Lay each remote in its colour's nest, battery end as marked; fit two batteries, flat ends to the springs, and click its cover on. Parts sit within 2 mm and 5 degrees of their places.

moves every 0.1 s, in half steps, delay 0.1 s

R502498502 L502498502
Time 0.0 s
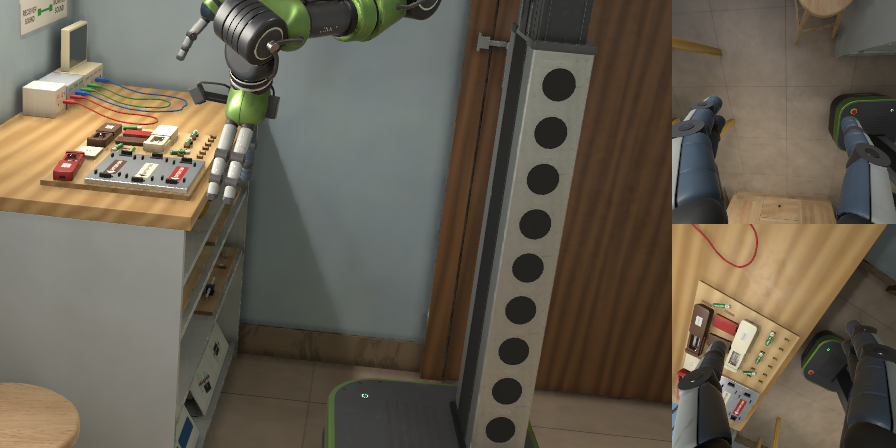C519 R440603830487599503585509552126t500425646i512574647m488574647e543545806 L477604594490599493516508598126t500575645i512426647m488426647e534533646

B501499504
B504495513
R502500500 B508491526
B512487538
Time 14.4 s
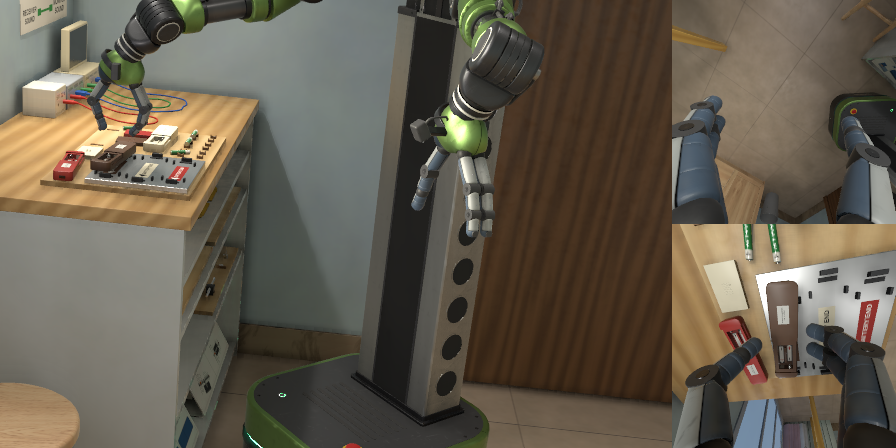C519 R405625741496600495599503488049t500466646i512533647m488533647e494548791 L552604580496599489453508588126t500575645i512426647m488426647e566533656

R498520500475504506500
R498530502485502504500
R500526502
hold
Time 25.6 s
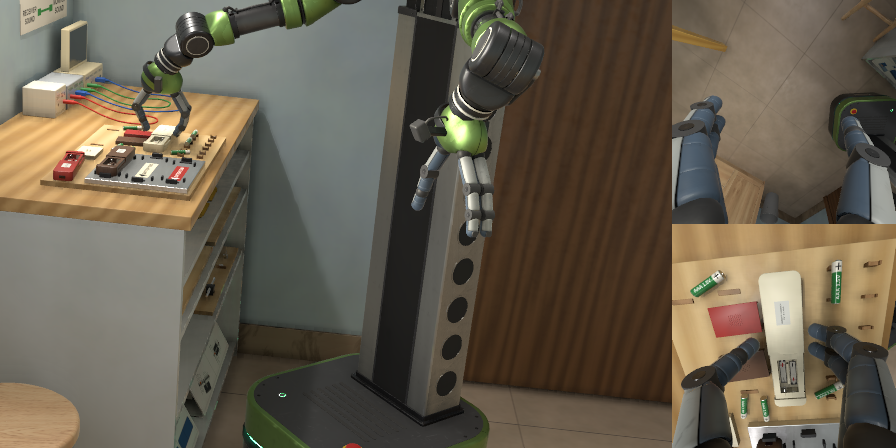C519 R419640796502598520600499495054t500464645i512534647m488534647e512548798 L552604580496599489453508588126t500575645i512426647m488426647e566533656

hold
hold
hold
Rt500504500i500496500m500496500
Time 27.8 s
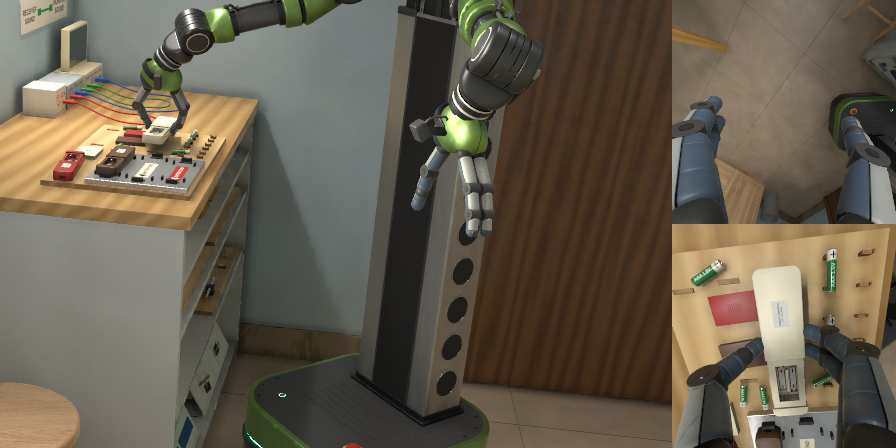C519 R420634789501598520600500495040t500471644i512528646m488528646e513548799 L552604580496599488453508588126t500575645i512426647m488426647e566533656

R505472385
R506480379498500498500
R506486379
R508490380
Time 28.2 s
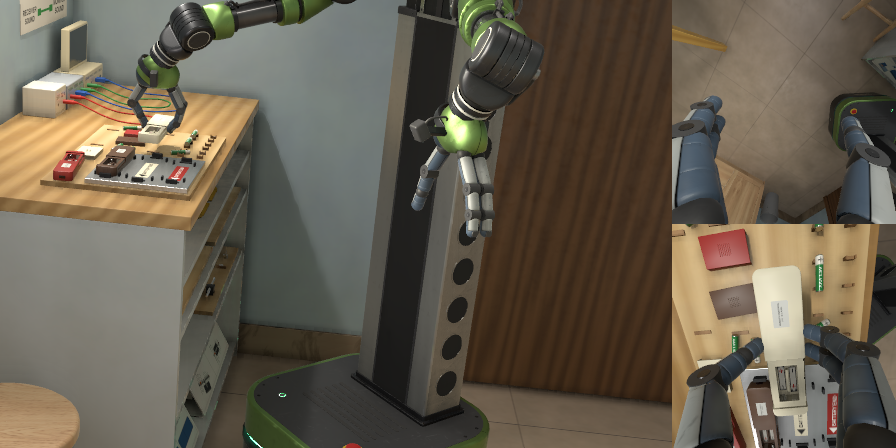C519 R421630765502598520600499495040t500471644i512528646m488528646e507548799 L552604580496599488453508588126t500575645i512426647m488426647e566533656

R506494379498502498500
R506498379
R507504384
R507510396498500498500
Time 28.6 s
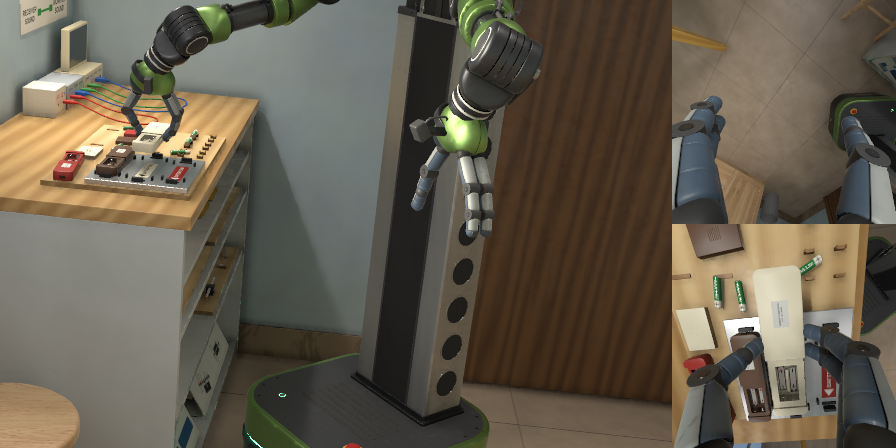C519 R422630744502598520600499494040t500471644i512528646m488528646e497548792 L552604580496599488453508588126t500575645i512426647m488426647e566533656

R504520428
R503528460498500498500
R502522486
hold
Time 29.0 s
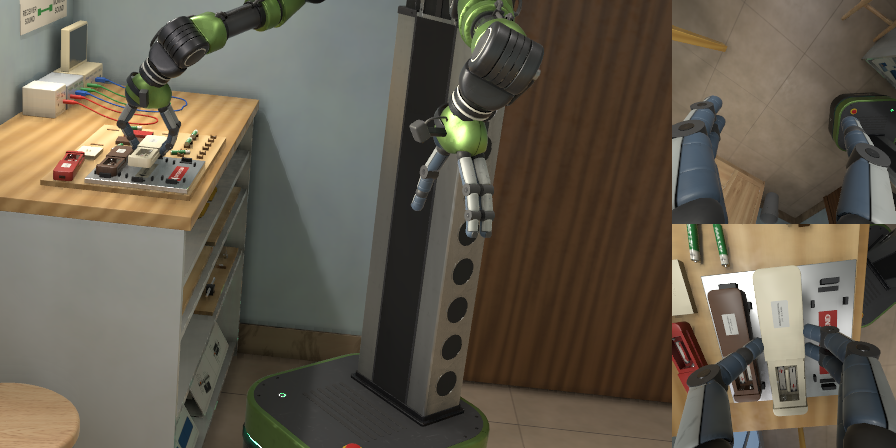C519 R423634736503598520600498494040t500471644i512528646m488528646e491548785 L552604579496599489453508588126t500575645i512426647m488426647e566533656

R500502502
hold
hold
R498504502
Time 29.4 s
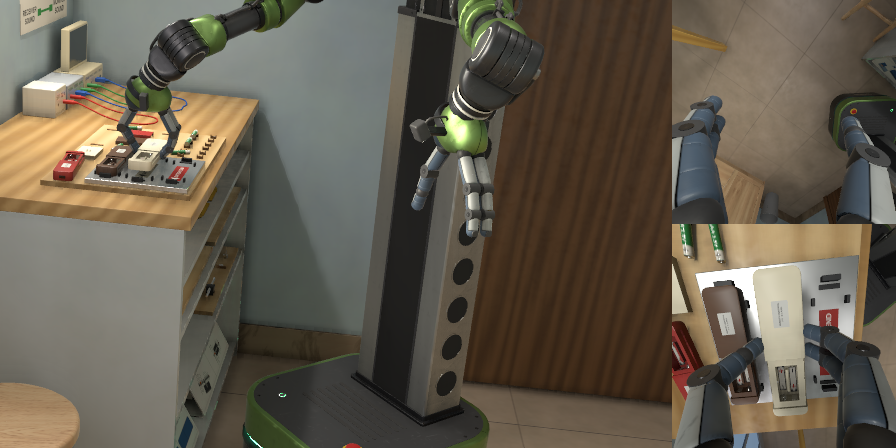C519 R422634736503598520600498494040t500471644i512528646m488528646e491548785 L552604580496599489453508588126t500575645i512426647m488426647e566533656

R498510502
R500514502498500500500
R502514502
hold
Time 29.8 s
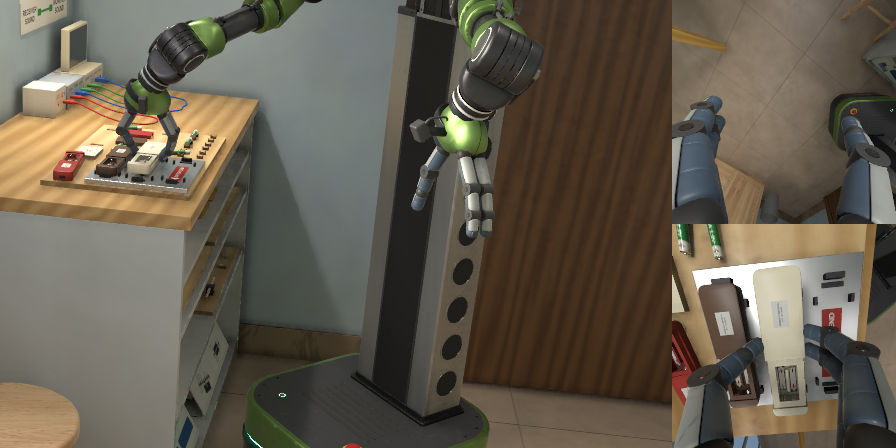C519 R422637736504598519600497494040t500471644i512528646m488528646e490547784 L552604580496599489453508588126t500575645i512426647m488426647e566533656

hold
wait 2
R500506502
R499510504
R499508504
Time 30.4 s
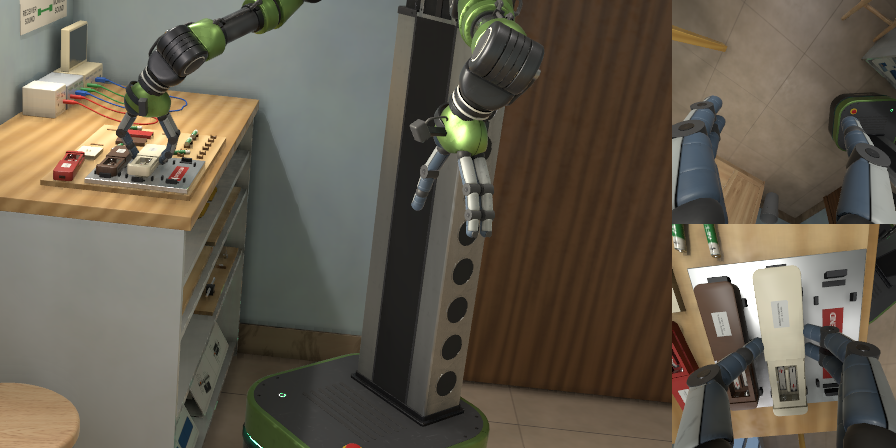C519 R422638736504598519600497494040t500471644i512528647m488528646e490547784 L552604580496599489453508588126t500575645i512426647m488426647e566533656

hold
R502500502
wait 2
R500502502
R500504502t500511498i500490498m500490498
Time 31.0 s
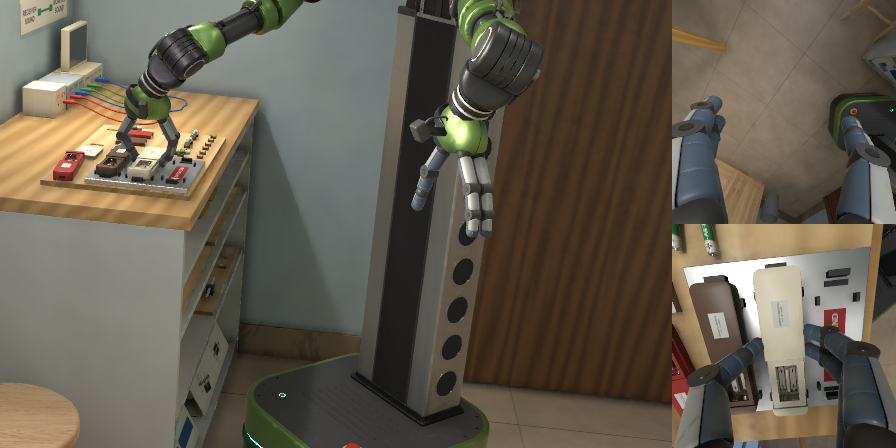C519 R422639736504598519600497494040t500471644i512528647m488528646e490547783 L552604580496599489453508588126t500575645i512426647m488426647e566533656

R500504502t500504499i500497499m500497499
Rt500499500i500501500m500501500
Rt500498500i500502500m500502500
Rt500498500i500502500m500502500
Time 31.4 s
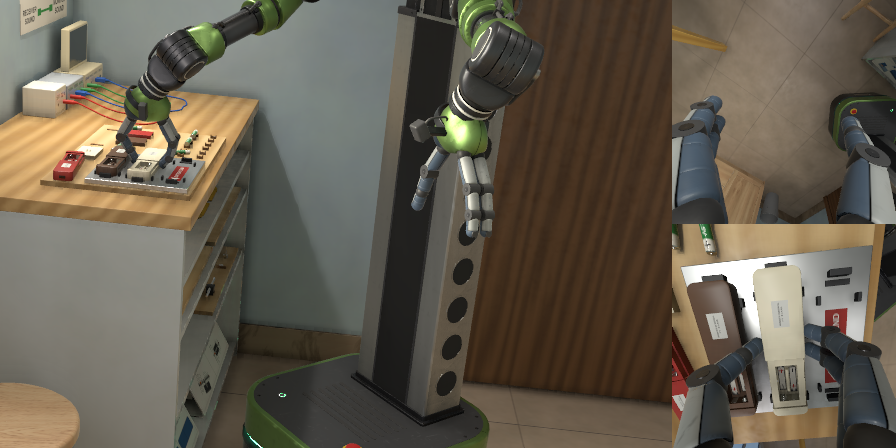C519 R422639736504598519600498494045t500468645i512530647m488530647e490547783 L552604580496599489453508588126t500575645i512426647m488426647e566533656

hold
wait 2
R500478502500500502500
R498460502497498504500
R488454500486498510500i500501500m500501500
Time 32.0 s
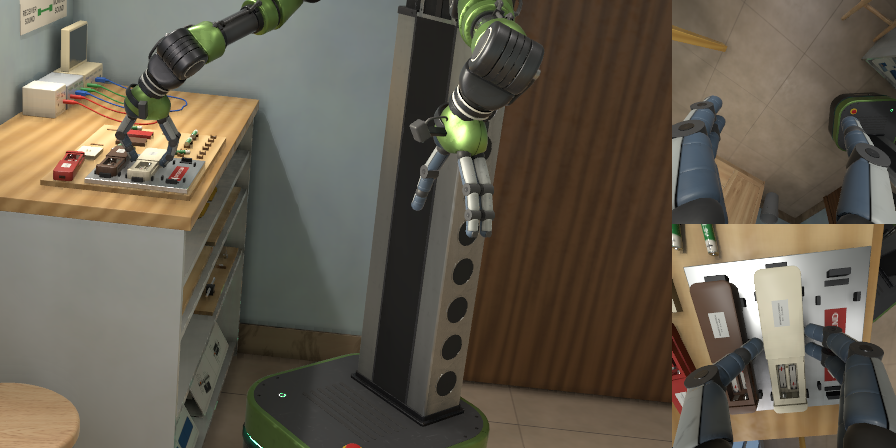C519 R422636736502598519600499495045t500468645i512531647m488531647e491547784 L552604580496599489453508588126t500575645i512426647m488426647e566533656

R478464498477496517500
R468474497468496523500t500500501
R462482494465494527500t500499501
R455486493467494531500
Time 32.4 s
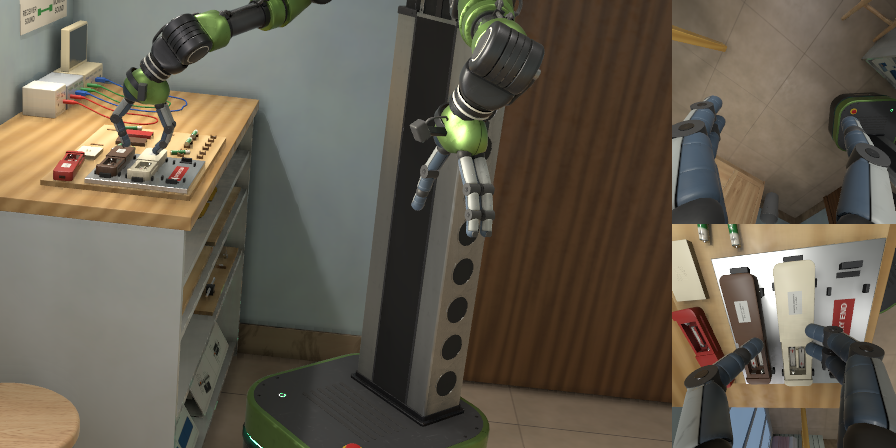C519 R416631734488599500599512497047t500468645i512531647m488531647e496548791 L552604580496599489453508588126t500575645i512426647m488426647e566533656

R445490487467492531500
R424490480471490526500
R409494475477490515500
R395496471488490496500
